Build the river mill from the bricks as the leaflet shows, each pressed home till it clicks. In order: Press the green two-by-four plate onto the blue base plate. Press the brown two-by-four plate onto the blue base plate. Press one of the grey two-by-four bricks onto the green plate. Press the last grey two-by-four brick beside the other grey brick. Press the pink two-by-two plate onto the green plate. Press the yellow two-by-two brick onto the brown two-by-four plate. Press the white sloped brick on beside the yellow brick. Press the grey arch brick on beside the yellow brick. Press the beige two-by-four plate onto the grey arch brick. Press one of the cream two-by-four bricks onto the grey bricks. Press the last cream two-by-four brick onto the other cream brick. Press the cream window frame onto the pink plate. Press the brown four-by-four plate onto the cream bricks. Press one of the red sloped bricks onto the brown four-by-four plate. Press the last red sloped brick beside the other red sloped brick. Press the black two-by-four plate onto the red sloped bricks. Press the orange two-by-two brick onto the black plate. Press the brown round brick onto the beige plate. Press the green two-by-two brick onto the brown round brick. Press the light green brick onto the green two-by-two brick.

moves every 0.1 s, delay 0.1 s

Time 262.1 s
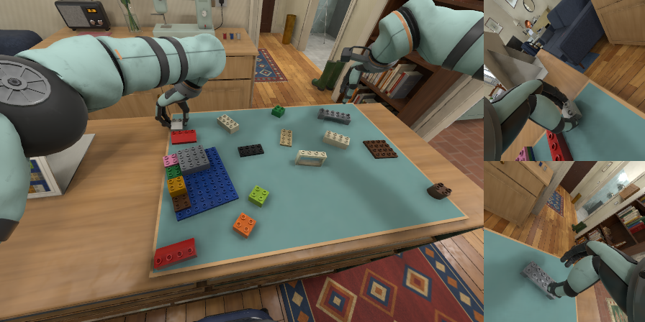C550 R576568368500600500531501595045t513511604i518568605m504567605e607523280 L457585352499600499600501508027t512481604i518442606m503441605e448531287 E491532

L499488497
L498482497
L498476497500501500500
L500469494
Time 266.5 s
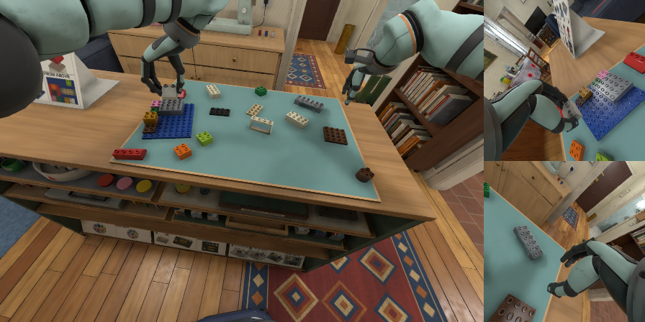C550 R580568369500600500531500595045t513511604i518568605m504567605e612525280 L461558348499600499600501507027t512481604i518442606m503441605e455517282 E491532

L485509500
L480513500500498500500
L474517498500498500500
L470519498500497500500
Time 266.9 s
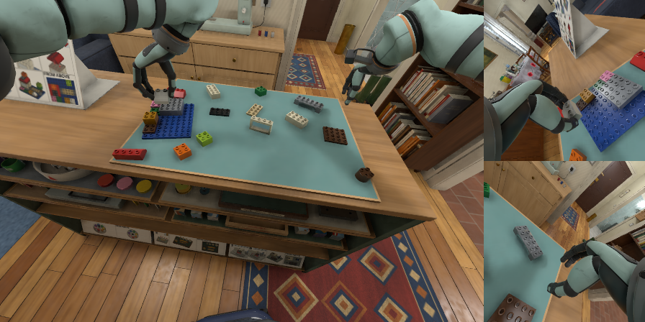C550 R580568369500600500531500595045t513511604i518568605m504567605e612525281 L455562348500600500600501509027t512481604i518442606m503441605e449516282 E491532

L474521498
L480523498500498500500
L488522498
L495521499
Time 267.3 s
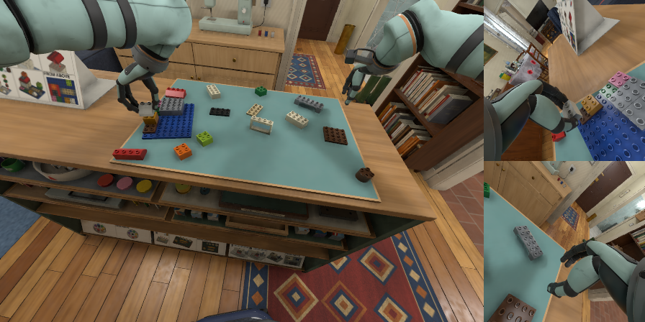C550 R580568369500600500531500595045t513511604i518568605m504567605e612525281 L443571347500600500599500512027t512481604i518442606m503441605e438518282 E491532

L499516499
L501512499
L502506499
hold
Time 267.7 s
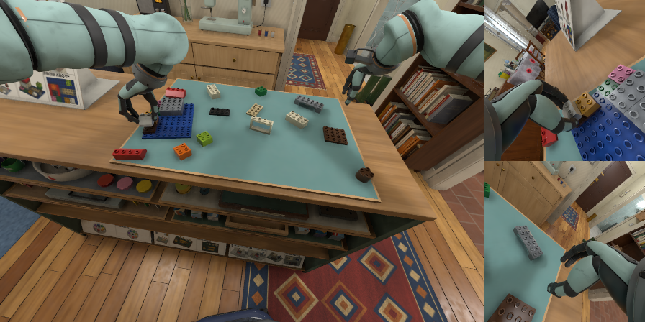C550 R580568369500600500531500595045t513511604i518568605m504567605e612525280 L441578347500600500599500513027t512481604i518442606m503441605e436521283 E491532

hold
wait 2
L502500500
L503501501
L503501500
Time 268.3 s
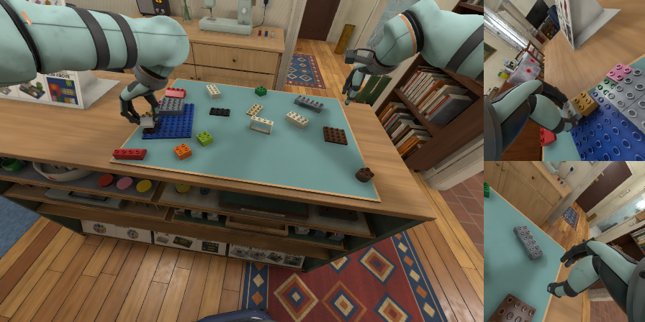C550 R580568369500600500531500595045t513511604i518568605m504567605e612525281 L441579347500600500599500513027t512481604i518442606m503441605e436521284 E491532

hold
hold
L501501499500500501500
L501502499500499502500
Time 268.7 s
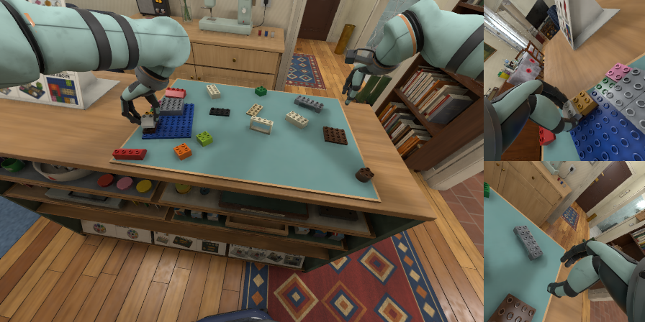C550 R580568369500600500531500595045t513511604i518568605m504567605e612525280 L442579347500600500599500513027t512481604i517442606m503441605e436522284 E491532

L501503498
L501503498
L501503499
L501502499
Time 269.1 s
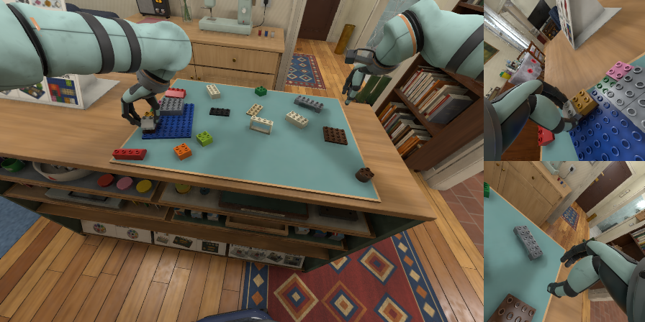C550 R580568369500600500531500595045t513511604i518568605m504567605e612525280 L441581347498600500599502513027t512481604i517442606m503441605e437522284 E491532

hold
L501501499
hold
hold
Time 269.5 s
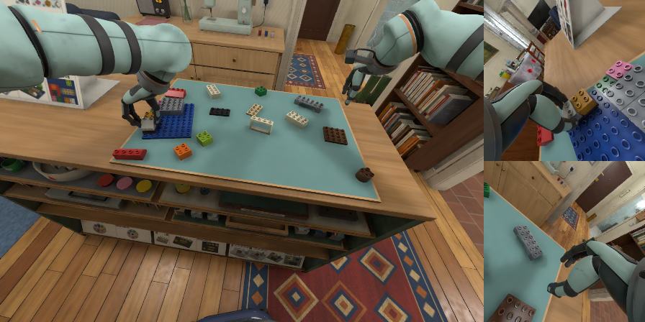C550 R580568369500600500531500595045t513511604i518568605m504567605e612525280 L441581347498600500599502513027t512481604i517442606m503441605e436522284 E491532

hold
hold
L501500500
L500500500
L500500499500501500500
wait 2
